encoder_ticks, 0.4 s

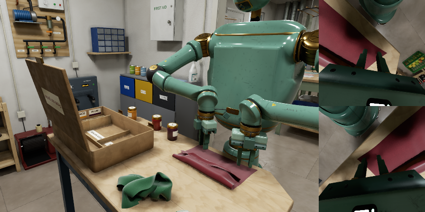R joints 69 20 -103 114 89 -98 -22, 299 -36 26, 0 0 -100, 49 87 0, 29. L joints 53 42 -85 124 85 -106 -36, 302 146 25, 0 0 -100, -48 88 0, 27. Torso joints 389. Base. Camera 973 405 438, -65 -70 -30, -73 68 1
2834,2270,880,3343,3061,934,1803,29,2648,2523,1079,3463,3012,837,1640,27,389,0,0,2048

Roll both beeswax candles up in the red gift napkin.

2825,2274,880,3360,3055,922,1629,26,2637,2532,1079,3482,3005,831,1460,27,388,0,0,2048
